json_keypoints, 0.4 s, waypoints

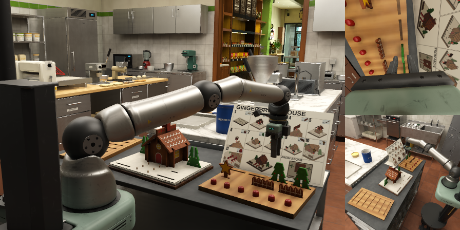R 696 -329 127, 0 0 -100, 99 -13 0, 25. Base. Camera -562 -598 525, 85 49 -20, 50 -87 1
{"arm": {"points": [695.8, -328.9, 247.2, 673.2, -326.1, 127.3, 717.8, -331.9, 127.1]}, "base": [0.0, 0.0, 0.000]}

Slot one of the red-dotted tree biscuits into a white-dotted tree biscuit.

{"arm": {"points": [695.8, -328.9, 182.7, 673.3, -326.2, 62.7, 717.9, -332.0, 62.6]}, "base": [0.1, -0.1, 0.000]}
